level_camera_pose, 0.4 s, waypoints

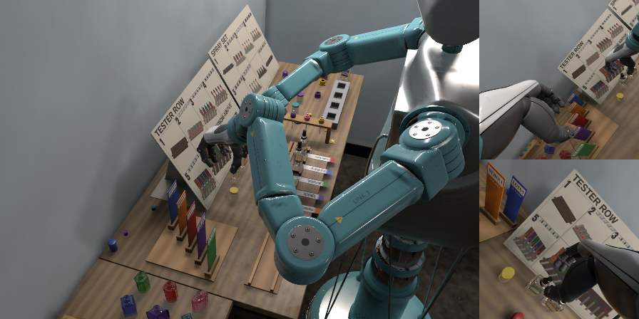R -18 909 1036, 0 100 0, -96 0 27, 42, tips 15 18 125, 24 75 126, 6 75 126. L -42 712 769, 0 100 0, 86 0 -51, 42, tips 15 -18 124, 24 -75 126, 6 -75 125. Base. Camera 1030, 0 67 74, 100 0 0
R495727509500600500404500527042t500500500i500500500m500500500 L489678442500600500586500449042t500500500i500500500m500500500 B500500500

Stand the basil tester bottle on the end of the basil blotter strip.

R496742509500600500403500526042
